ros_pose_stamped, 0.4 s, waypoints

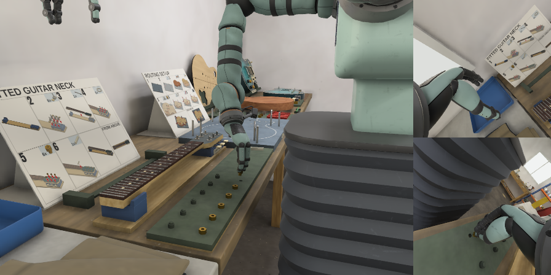R 278 -71 38, -2 0 -100, -49 87 1, 0, tips 11 35 103, 18 42 104, 3 48 105. L 501 255 389, 0 0 -100, -100 0 0, 70, tips 12 2 105, 18 -80 105, 3 -81 105. Base. Camera 77 774 329, 32 -92 -24, -94 -33 0
right_pose: {position: {x: 0.2780, y: -0.0709, z: 0.0385}, orientation: {x: 0.255, y: -0.967, z: -0.002, w: 0.009}}
right_gripper: {position: 0.0000}
right_thumb: {thumb_x: 0.0114, thumb_y: 0.0355, thumb_z: 0.1026}
right_index: {index_x: 0.0180, index_y: 0.0417, index_z: 0.1043}
right_middle: {middle_x: 0.0034, middle_y: 0.0482, middle_z: 0.1053}
left_pose: {position: {x: 0.5011, y: 0.2550, z: 0.3889}, orientation: {x: -0.706, y: 0.708, z: -0.002, w: 0.001}}
left_gripper: {position: 0.0698}
left_thumb: {thumb_x: 0.0122, thumb_y: 0.0020, thumb_z: 0.1048}
left_index: {index_x: 0.0175, index_y: -0.0802, index_z: 0.1053}
left_middle: {middle_x: 0.0034, middle_y: -0.0806, middle_z: 0.1054}
base: {forward: 0.0000, left: 0.0000, turn_left: 0.000}

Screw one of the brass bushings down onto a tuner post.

right_pose: {position: {x: 0.2765, y: -0.0712, z: 0.0302}, orientation: {x: 0.255, y: -0.966, z: -0.003, w: 0.033}}
right_thumb: {thumb_x: 0.0157, thumb_y: 0.0558, thumb_z: 0.0919}
right_index: {index_x: 0.0167, index_y: 0.0329, index_z: 0.1002}
right_middle: {middle_x: 0.0041, middle_y: 0.0360, middle_z: 0.0989}
left_pose: {position: {x: 0.5011, y: 0.2553, z: 0.3888}, orientation: {x: -0.706, y: 0.708, z: -0.002, w: 0.001}}
left_thumb: {thumb_x: 0.0123, thumb_y: 0.0020, thumb_z: 0.1048}
left_index: {index_x: 0.0175, index_y: -0.0803, index_z: 0.1053}
left_middle: {middle_x: 0.0034, middle_y: -0.0808, middle_z: 0.1054}
base: {forward: 0.0001, left: 0.0001, turn_left: 0.000}
